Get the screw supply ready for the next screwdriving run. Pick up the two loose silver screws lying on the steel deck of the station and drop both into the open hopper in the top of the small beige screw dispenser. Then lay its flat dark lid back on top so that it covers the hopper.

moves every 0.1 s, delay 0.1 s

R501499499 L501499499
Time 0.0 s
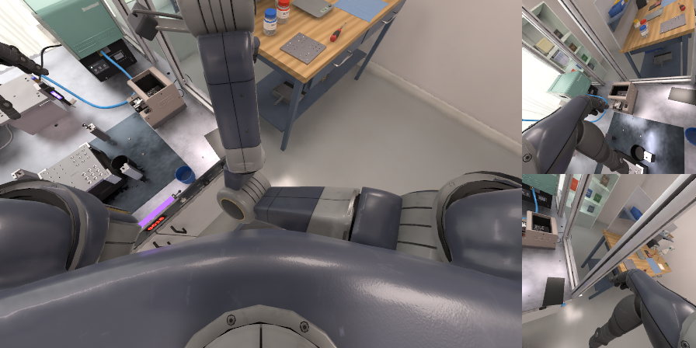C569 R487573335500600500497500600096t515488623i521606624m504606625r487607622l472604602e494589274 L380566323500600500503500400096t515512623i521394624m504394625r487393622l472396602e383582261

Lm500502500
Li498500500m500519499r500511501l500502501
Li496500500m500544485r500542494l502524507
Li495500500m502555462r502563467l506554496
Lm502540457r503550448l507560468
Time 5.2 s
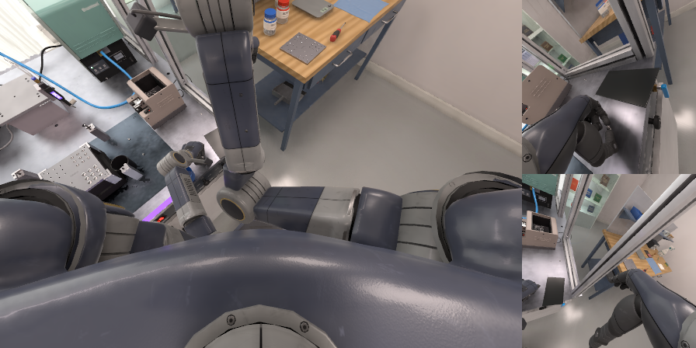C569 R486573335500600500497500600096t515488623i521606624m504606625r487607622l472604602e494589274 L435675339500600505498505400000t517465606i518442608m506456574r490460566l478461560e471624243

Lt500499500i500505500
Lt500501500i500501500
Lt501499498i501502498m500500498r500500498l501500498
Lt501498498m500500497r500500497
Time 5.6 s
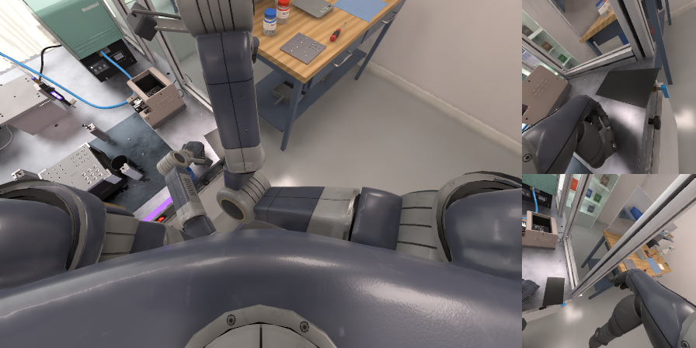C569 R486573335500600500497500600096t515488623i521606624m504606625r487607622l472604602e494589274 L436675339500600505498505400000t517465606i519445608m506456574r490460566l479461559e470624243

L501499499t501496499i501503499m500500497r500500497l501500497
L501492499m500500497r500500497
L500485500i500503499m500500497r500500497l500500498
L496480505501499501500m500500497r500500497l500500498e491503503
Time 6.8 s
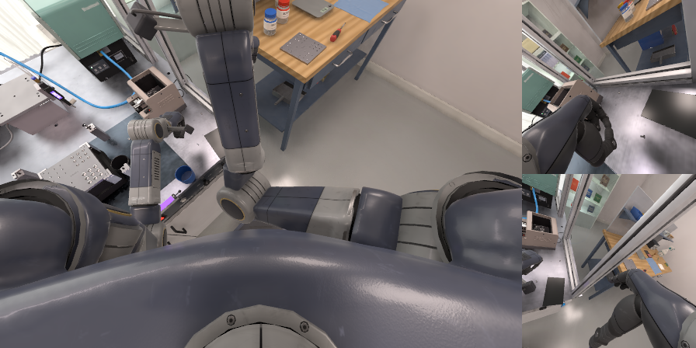C569 R486573335500600500497500600096t515488623i521606624m504606625r487607622l472604602e494589274 L419646359494599511507512401000t518461605i519449607m506456564r490459558l478459552e422621253

L492485511t500498499i500503499
Lt500497499
hold
L502500498500501500500t500498499
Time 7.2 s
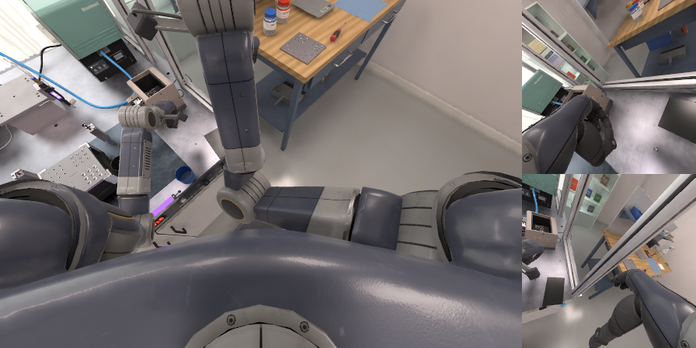C569 R486573335500600500497500600096t515488623i521606624m504606625r487607622l472604602e494589274 L416643362493599512509513401000t518461606i519449607m506456564r490457557l478458552e419620256

L505505497499503499500t500501500i500498500m500500502r500501502l501500501
L508512494498506499500t500506502i499492500m500502505r500501503l501502505
L513522490497509498500t500508502i499489501m500501505r500501505l501502507
L515529489497510497500i499491501m500500504r500501504
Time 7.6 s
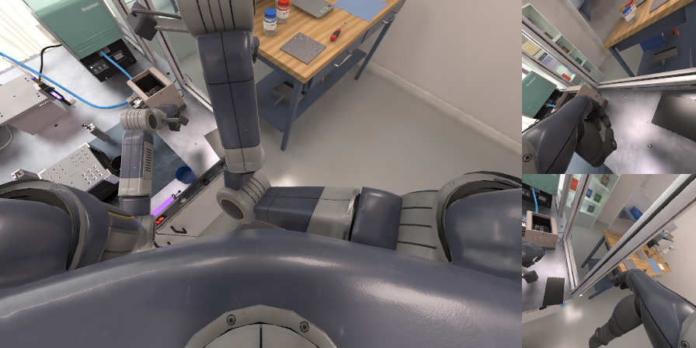C569 R486573335500600500497500600096t515488623i521606624m504606625r487607622l472604602e494589274 L420648360496599509501509400001t518465607i519442607m506457569r490458561l479460556e420621254

L514531490497510498500t500504499m500500502l500501503
L511529491497508498500m500500505r500500502
L508523494498506499500r500500502
L505514497
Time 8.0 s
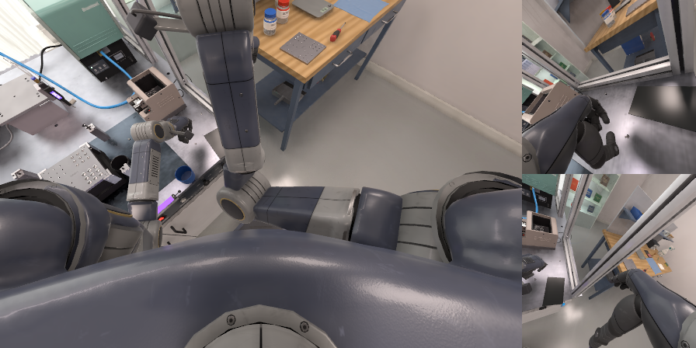C569 R486573335500600500497500600096t515488623i521606624m504606625r487607622l472604602e494589274 L424661357500600506488505401007t517469606i518437608m506457574r490459564l479461559e424622252

L503506498500501500500r500500502
Lr500501501
Lr500501501
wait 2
L500508499e497499500
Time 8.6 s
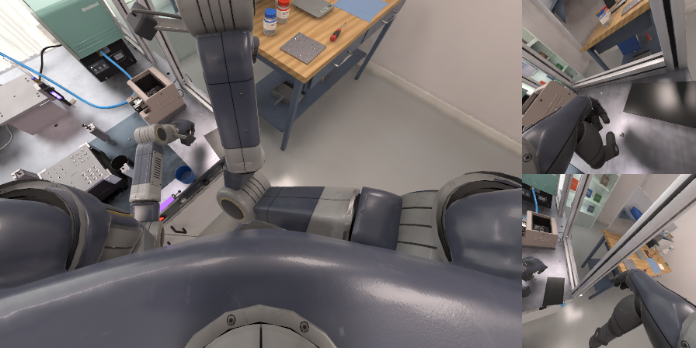C569 R486573335500600500497500600096t515488623i521606624m504606625r487607622l472604602e494589274 L425663356500600505488505401007t517469606i518437608m506457574r490460566l479461559e424622251

L500518499
L500520499
L501518499
L501516499
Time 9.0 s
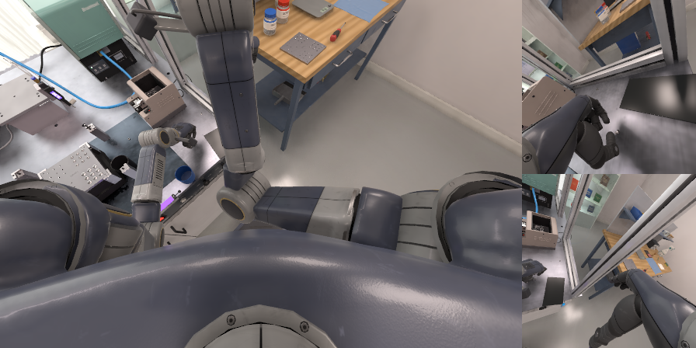C569 R486573335500600500497500600096t515488623i521606624m504606625r487607622l472604602e494589274 L425670356500600505487505401007t517469606i518437608m506457574r490460566l479461559e425623251

L501513499t500496501i500505500
L501508499
L501503499t500496500i501505500
Li501505500
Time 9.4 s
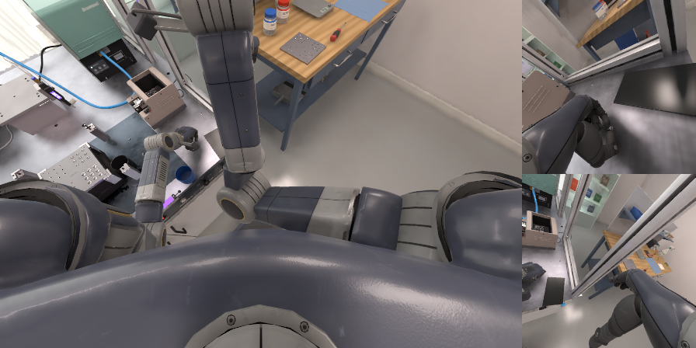C569 R486573335500600500497500600096t515488623i521606624m504606625r487607622l472604602e494589274 L425675356500600506487506401002t517466606i518441608m506457574r490460566l479461559e426623251

Lt500498500i501505500
L501501499t500498500i500505500
Lt500498500i500504500
Lt500497500
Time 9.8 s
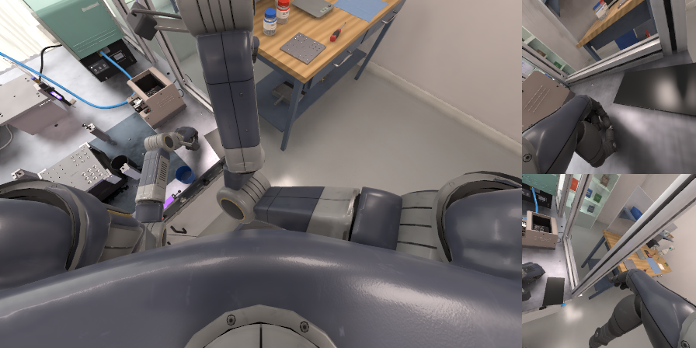C569 R486573335500600500497500600096t515488623i521606624m504606625r487607622l472604602e494589274 L425675357500600506488506401000t517463606i519447608m506457574r490460566l479461559e426623251

hold
L500500499t500500499i500501500
L500494499t501498498i501504498m500500498r500499498l500499498
L500487500m500500497r500500497l501500497
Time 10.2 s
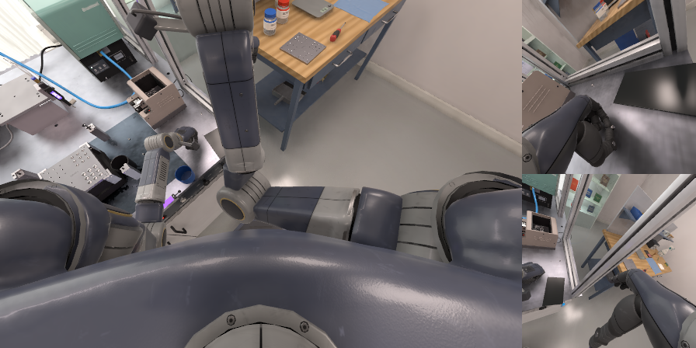C569 R486573335500600500497500600096t515488623i521606624m504606625r487607622l472604602e494589274 L425675356500600505487505401000t517462606i519448608m507457574r490460566l479461559e426623251

L497480504501499500500t500498499m500500497l501500497
L493476508502498500500i500502499m500500497r500500497l500500498
L487470514503496501500m500500497
L483465520504495502500l500499499
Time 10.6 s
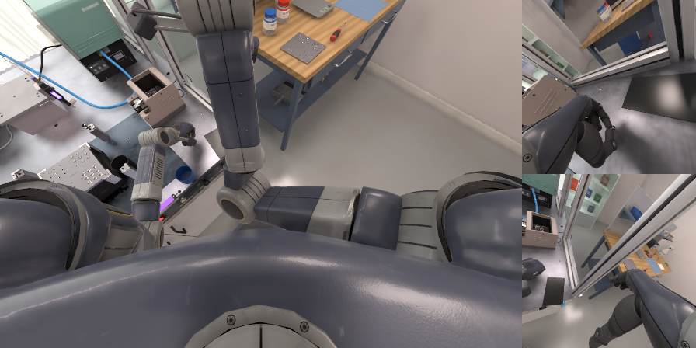C569 R486573335500600500497500600096t515488623i521606624m504606625r487607622l472604602e494589274 L422666359500600507490507401000t517463606i519449608m507457570r491460562l479461556e422621253

L481462523505495502500m500500498r499499499e477487518
L480461524505494502500e477486519
L480461524505494502500e480485520
L480461524505494502500
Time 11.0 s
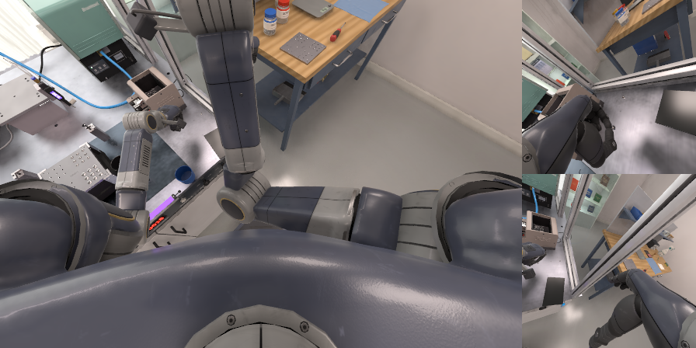C569 R486573335500600500497500600096t515488623i521606624m504606625r487607622l472604602e494589274 L413649370496599514498514401000t517463606i519449608m507457568r490459561l479460555e413615262

L479462525506494502500
L478465526506494503500
L476471529506493504500
L473476532506492504500
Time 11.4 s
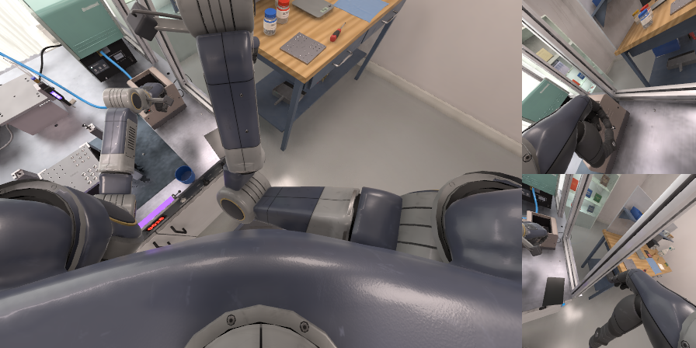C569 R486573335500600500497500600096t515488623i521606624m504606625r487607622l472604602e494589274 L403634382491597521506522403000t517463606i519449608m507457568r490459561l479460555e407608271

L471483534507491504500
L470490536507490504500i501503498
L470496536507490505500t501497499m500499499r500500499l500500499e500482528
L471500536507491505500r500499498
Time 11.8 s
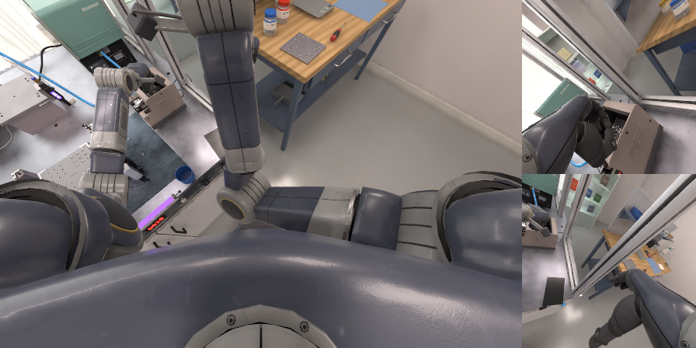C569 R486573335500600500497500600096t515488623i521606624m504606625r487607622l472604602e494589274 L389628398482594528518531407000t517463606i520449608m507457568r490459561l479460555e405600283

L473508532507492505500t500496499i500504498m500499498l500499498
L478517526506493504500m500500498r500499498
L487527515504495503500
L495532505t501495498m500500499l500500499
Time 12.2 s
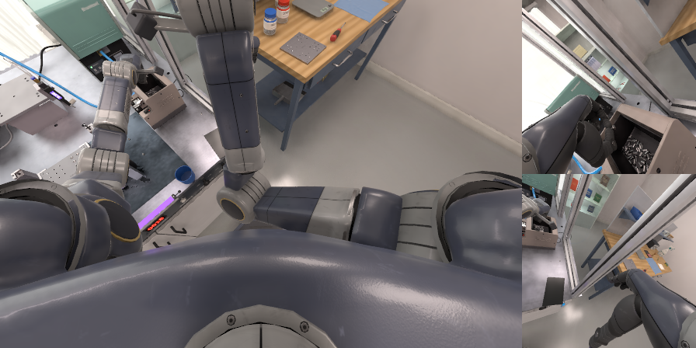C569 R486573335500600500497500600096t515488623i521606624m504606625r487607622l472604602e494589274 L377633411474591533526539412000t517462606i519449608m507456566r490458558l478459553e410595294

L500530499
L501521498t501496498
L501510498t501497499i501503498m500500501l501500501
Lr500500501
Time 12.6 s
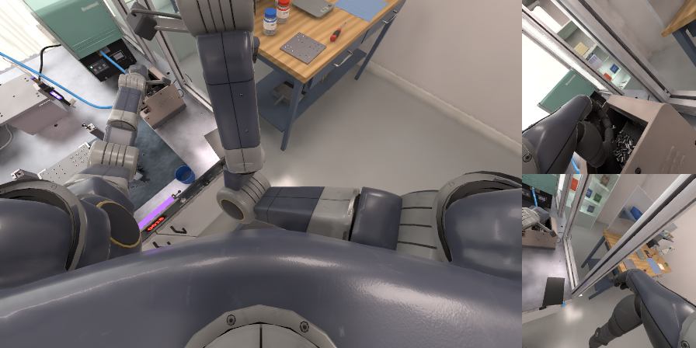C569 R486573335500600500497500600096t515488623i521606624m504606625r487607622l472604602e494589274 L377644412472590533527540413000t518462607i519449608m507455565r490458558l478459552e413596296

Lm500501502r500501502l501501502
hold
hold
hold
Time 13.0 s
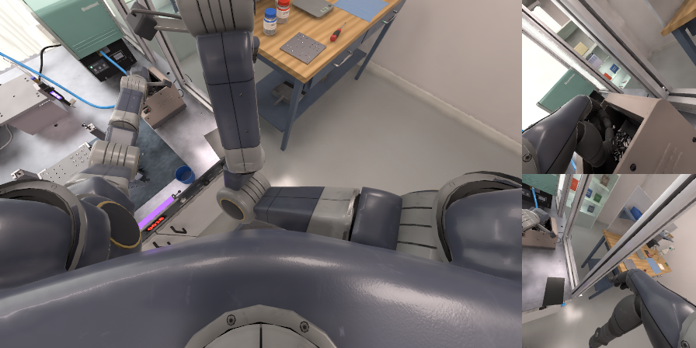C569 R486573335500600500497500600096t515488623i521606624m504606625r487607622l472604602e494589274 L377644412472590533527541413000t518462607i520449608m507456567r490459560l479460554e413596296

Lt500499499i500501499
L501497498t500499500i500501500
Lt500502500i500499500
Lt500503500i500497500
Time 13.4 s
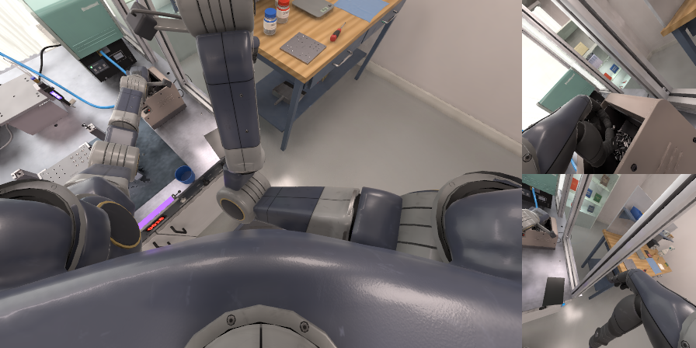C569 R486573335500600500497500600096t515488623i521606624m504606625r487607622l472604602e494589274 L377644412472590533527541413000t518463607i520449608m507457567r490459560l479460555e413596295

Lt500510501i499488500m500500503r500500502l500500502
L502498499t500506501m500500505r500501504l500500503
Lt500503500i499492500m500500505r500501504
Li499497500m499500504r500501503l500500502
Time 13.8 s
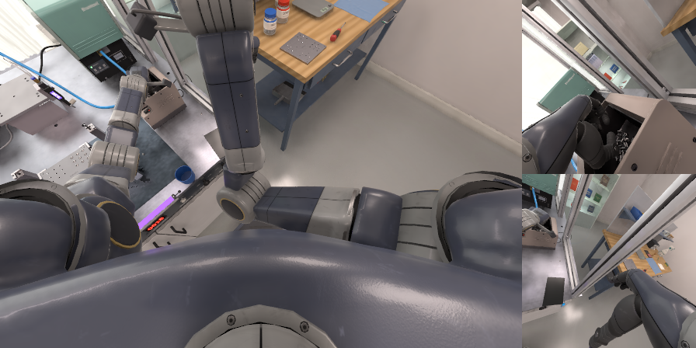C569 R486573335500600500497500600096t515488623i521606624m504606625r487607622l472604602e494589274 L377644412472590533527541413007t518470608i519438608m507457572r490460564l478460557e413596295

Lt500499499r500500502
Ll500500501
hold
L501498498r500500501l500501501
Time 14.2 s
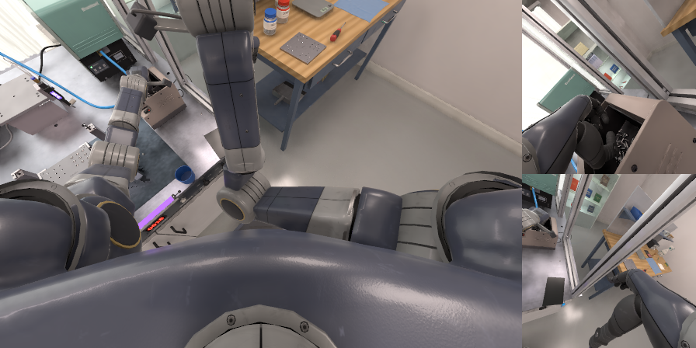C569 R486573335500600500497500600096t515488623i521606624m504606625r487607622l472604602e494589274 L377644412472590533527541413007t518469607i518436608m506457574r490460565l478460558e413596295

hold
hold
Ll501500500
hold
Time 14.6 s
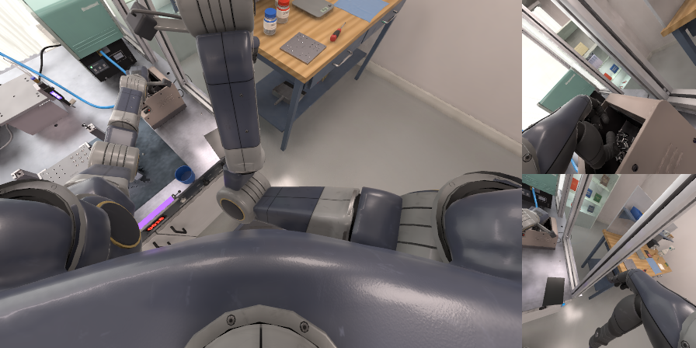C569 R486573335500600500497500600096t515488623i521606624m504606625r487607622l472604602e494589274 L377644412472590533527541413007t518469607i518436608m506457574r490460566l478461559e412596295

hold
hold
hold
hold
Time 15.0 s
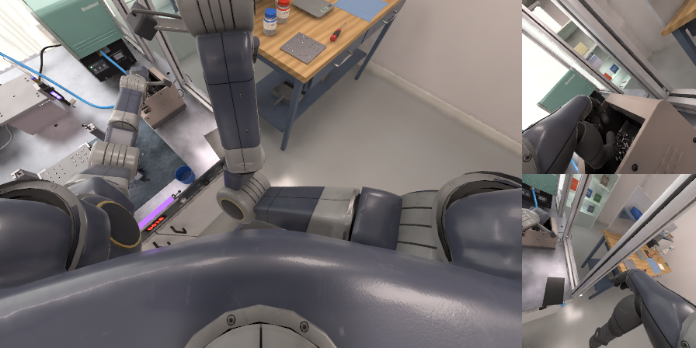C569 R486573335500600500497500600096t515488623i521606624m504606625r487607622l472604602e494589274 L377644412472590533527541413007t518469607i518436608m506457574r490460566l479461559e412596295

hold
hold
L501490498
L502479498
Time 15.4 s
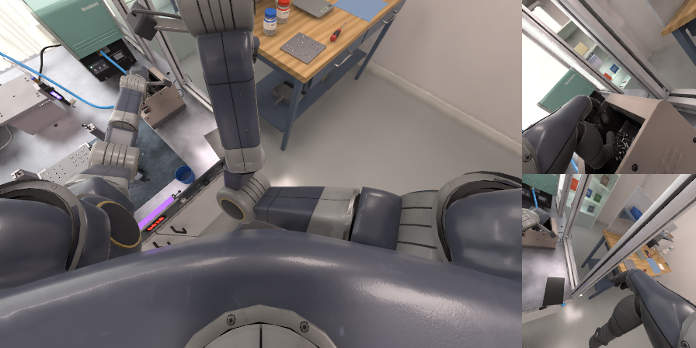C569 R486573335500600500497500600096t515488623i521606624m504606625r487607622l472604602e494589274 L377642412472590533527541413007t518469607i518436608m506457574r490460566l479461559e412596295

L507467497499500499500
L515462495498500498500e491497495
L529470490497500496500e495502493
L542484486496500493500e502508493
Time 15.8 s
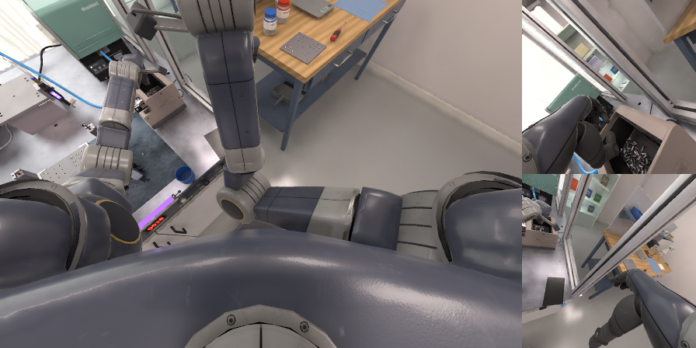C569 R487573335500600500497500600096t515488623i521606624m504606625r487607622l472604602e494589274 L383629410475592531528538412007t518469607i518436608m506457574r490460566l479461559e409597292

L548493484495500492500
L550498484495500492500
L550505485495500491500
L547512485494500490500
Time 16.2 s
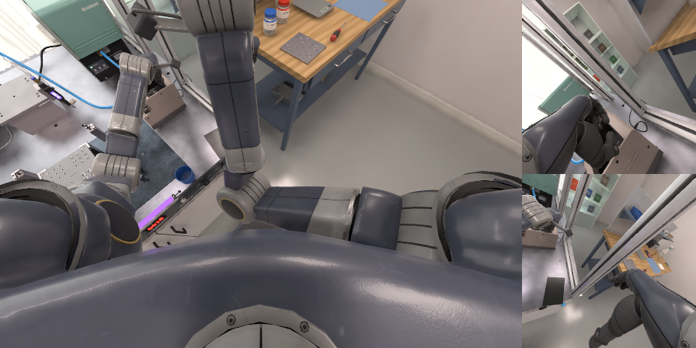C569 R486573335500600500497500600096t515488623i521606624m504606625r487607622l472604602e494589274 L405628403487596525533528410007t518469607i518436608m506457574r490460566l479461559e413602289

L542522487494499490500
L535531489495499490500e511509498
L527540491495499490500e509508497
L519545493496499490500
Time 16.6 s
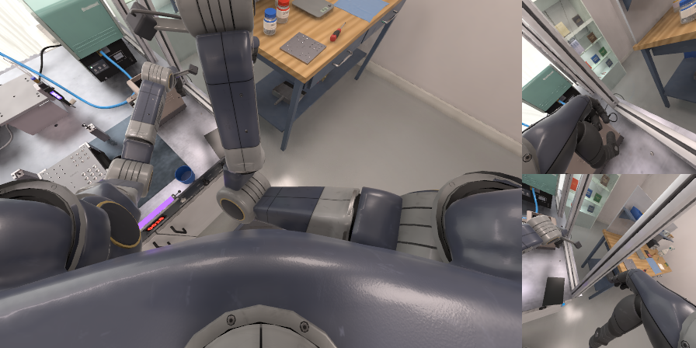C569 R486573335500600500497500600096t515488623i521606624m504606625r487607622l472604602e494589274 L420642399502599517537515408007t518469607i518436608m506457574r490460566l479461559e418607288

L515546495496499491500
L513542495497498493500
L510531496498499495500
L507520497498499496500
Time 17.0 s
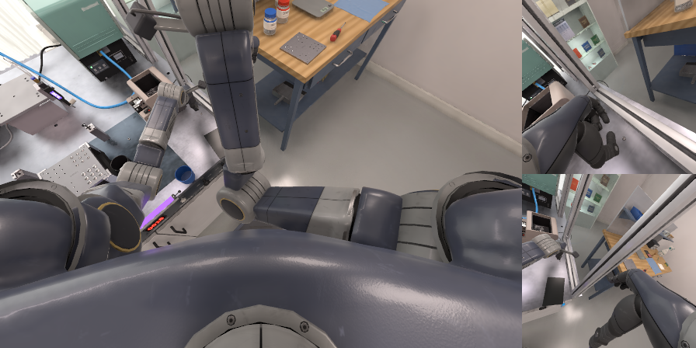C569 R486573335500600500497500600096t515488623i521606624m504606625r487607622l472604602e494589274 L426660397513598512540506409007t518469607i518436608m506457574r490460566l479461559e422609287

L504509498
hold
L500499499
hold
hold
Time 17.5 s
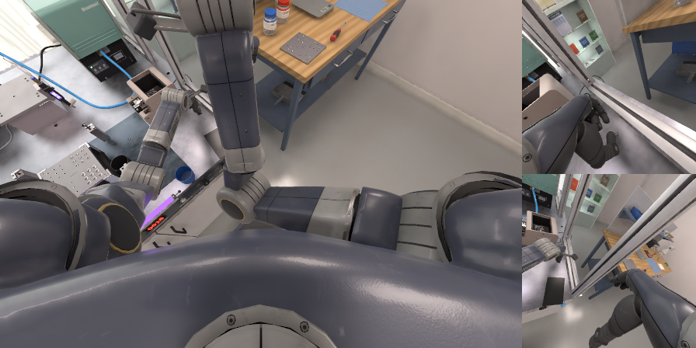C569 R486573335500600500497500600096t515488623i521606624m504606625r487607622l472604602e494589274 L427662397514598512541505409007t518469607i518436608m506457574r490460566l479461559e423609288

hold
L500508500
L499517502
L499519502
L500517501
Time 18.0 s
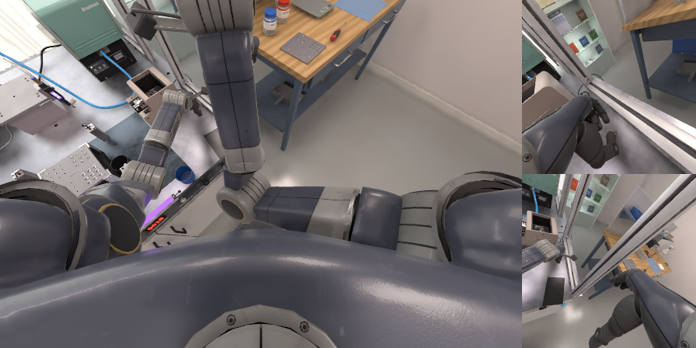C569 R486573335500600500497500600096t515488623i521606624m504606625r487607622l472604602e494589274 L426667398514598511541505409007t518469607i518436608m506457574r490460566l479461559e424609289

L500516500
L501513499t499496500i500505500
L501508498
L501503498t500496500i501506500
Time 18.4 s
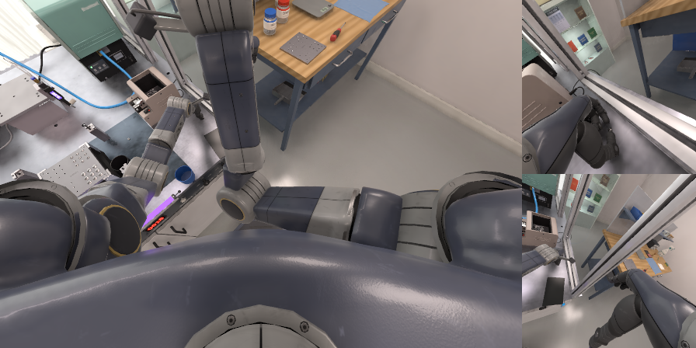C569 R486573335500600500497500600096t515488623i521606624m504606625r487607622l472604602e494589274 L426674398514598511541505409004t517467607i518439609m506457574r490460566l479461559e426609290

L501501499i501506499
Li500506499
Lt500499500i500506499
Lt500502500i500501499
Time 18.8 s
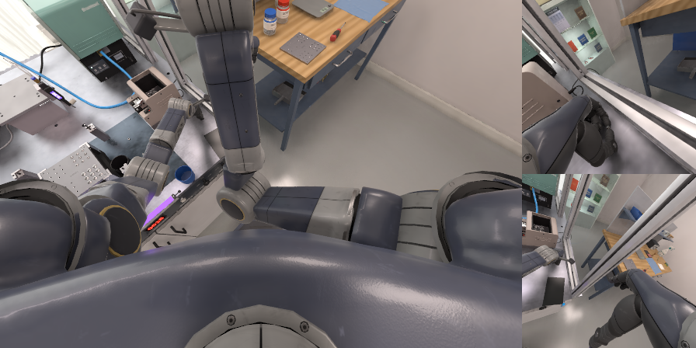C569 R486573335500600500497500600096t515488623i521606624m504606625r487607622l472604602e494589274 L426675398514598512541505409000t518464606i519445608m506457574r490460566l479461559e426608291

Lt501499499i501503498m500500498r500500497l500500498
Lm500500497
L501499498t500497499i500504498m500500497r500500497l501500497
L501492498t500497499m500500497r500500497
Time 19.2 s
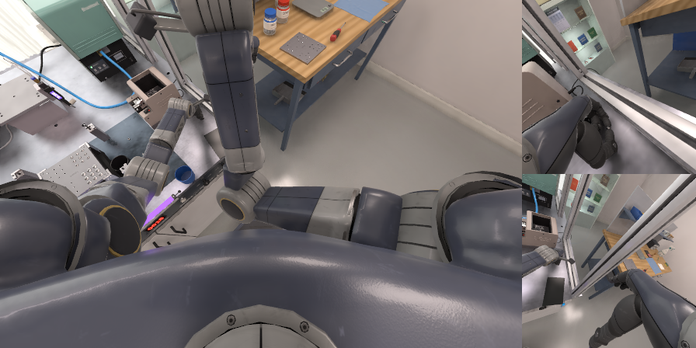C569 R486573335500600500497500600096t515488623i521606624m504606625r487607622l472604602e494589274 L426675398514598512541505409000t518464605i519446608m506457571r490460564l479461557e426609291

L501484499m500500497r500500497l501500498
L499478500501500501500t500498500i500502500m500500497r500500497l500500498e492497498
L496473500m500499498r500499498l500499499
L494463501501501502500
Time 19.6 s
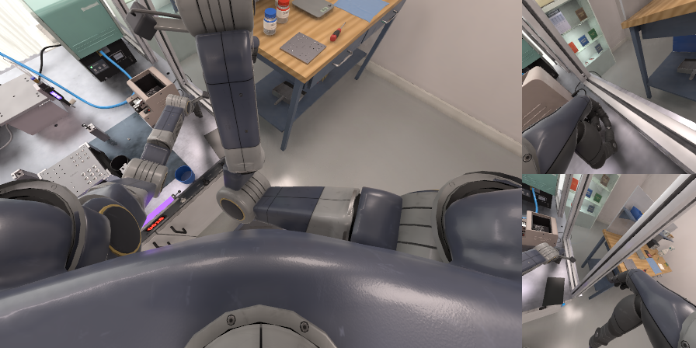C569 R486573335500600500497500600096t515488623i521606624m504606625r487607622l472604602e494589274 L425668398513598512541506409000t517465606i519446608m506457568r490460560l479461555e423608289

L492455502501501503500l500499500
L490451502501501503500m500500501
L490450503501501503500
L486451503502501504500
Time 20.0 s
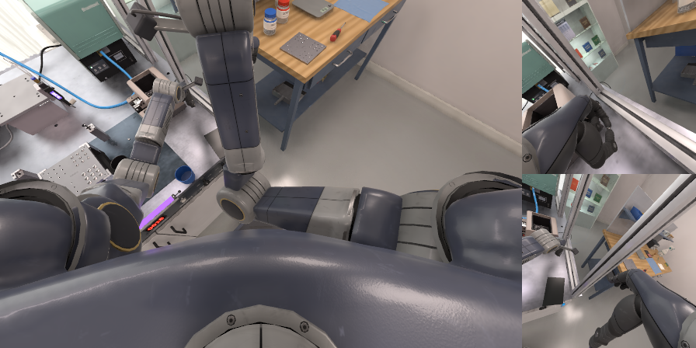C569 R486573335500600500497500600096t515488623i521606624m504606625r487607622l472604602e494589274 L421649399510599514539509409000t517465606i519446608m506456567r490459560l479460554e419606289

L481454505503501506500t501497499
L472462507503501508500e485484507
L465471510504501510500r500499501e485484506
L459482512506501512500t500497499e488487503
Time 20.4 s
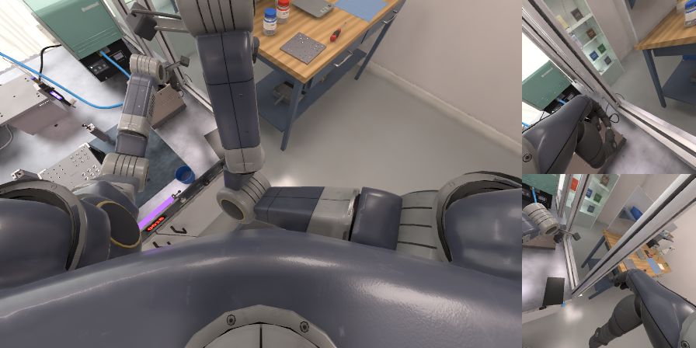C569 R486573335500600500497500600096t515488623i521606624m504606625r487607622l472604602e494589274 L410631402500598518537517408000t518464606i519446608m506456568r490459560l479460554e413600292

L456492513507502513500
L454497513507501513500
L456500512507500512500i501503498
L460507511507500511500i501504498m500500499r499500499
